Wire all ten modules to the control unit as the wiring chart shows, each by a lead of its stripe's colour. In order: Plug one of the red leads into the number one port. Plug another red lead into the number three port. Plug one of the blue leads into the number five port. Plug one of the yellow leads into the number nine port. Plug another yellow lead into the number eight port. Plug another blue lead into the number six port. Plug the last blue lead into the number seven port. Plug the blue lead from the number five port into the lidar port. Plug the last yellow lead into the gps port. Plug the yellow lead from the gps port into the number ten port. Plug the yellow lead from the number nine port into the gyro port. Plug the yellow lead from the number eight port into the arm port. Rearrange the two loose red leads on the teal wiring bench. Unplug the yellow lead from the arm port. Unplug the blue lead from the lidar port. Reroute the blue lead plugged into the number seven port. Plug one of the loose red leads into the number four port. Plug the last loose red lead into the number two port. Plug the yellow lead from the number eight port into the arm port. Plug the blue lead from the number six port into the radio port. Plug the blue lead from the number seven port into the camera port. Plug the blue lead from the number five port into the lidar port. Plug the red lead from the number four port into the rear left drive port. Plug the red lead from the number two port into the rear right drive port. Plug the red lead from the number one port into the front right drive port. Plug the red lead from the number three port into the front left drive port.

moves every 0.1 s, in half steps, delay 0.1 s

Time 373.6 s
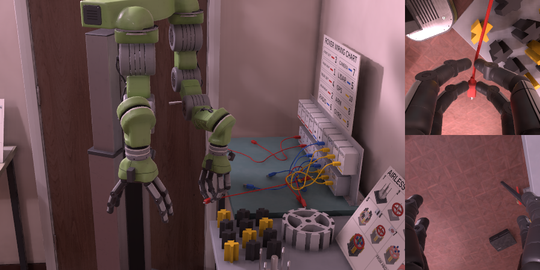C522 R460667532496600500597504475126t518426647i518574647m482574647r482426647e452631605 L511710619490599489582502442002t518509647i518491647m482488647r482512647e493656703

hold
hold
hold
hold
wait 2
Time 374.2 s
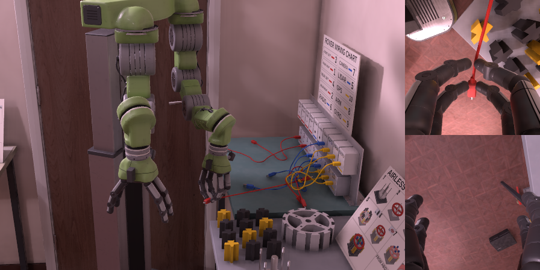C522 R459667532496600500597504475126t518426647i518574647m482574647r482426647e452631605 L511710619490599489582502442002t518509647i518491647m482488647r482512647e493656703

Lt501500500
hold
hold
hold
hold
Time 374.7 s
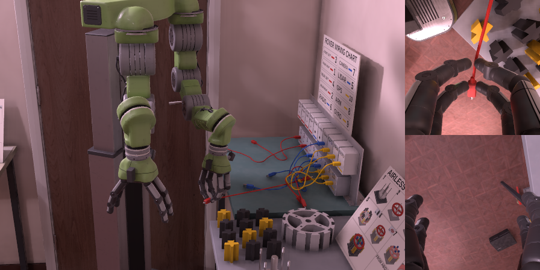C522 R459667532496600500597504475126t518426647i518574647m482574647r482426647e452631605 L511710619490599489582502442002t519509647i518491647m482488647r482512647e493656703

hold
hold
hold
Lt500499499
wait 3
Lt499500500
